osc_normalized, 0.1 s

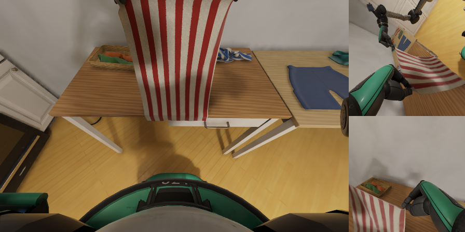R 517 -149 1230, 14 57 -81, 98 0 17, 0, tips 7 46 122, 18 41 122, 6 45 63, -10 43 56, -22 42 51. L 517 133 1221, 31 0 -95, 3 100 1, 0, tips 14 -38 126, 17 -51 125, 7 -45 63, -10 -43 56, -22 -41 51. Base. Head 0 52. Camera 117 0 1306, 53 0 -85, 0 -100 0

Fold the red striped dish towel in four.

[0.034, -0.003, -0.023, 0.000, 0.000, 0.000, 1.00, 0.000, 0.000, 0.000, 0.000, 0.000, 0.000, 0.000, 0.000, 0.000, 0.000, 0.000, 0.000, 0.000, 0.000, 0.000, 0.032, -0.003, -0.025, 0.000, 0.000, 0.000, 0.99, 0.000, 0.000, 0.000, 0.000, 0.000, 0.000, 0.000, 0.000, 0.000, 0.000, 0.000, 0.000, 0.000, 0.000, 0.000, 0.000, 0.000, 0.000, 0.000, 0.000]
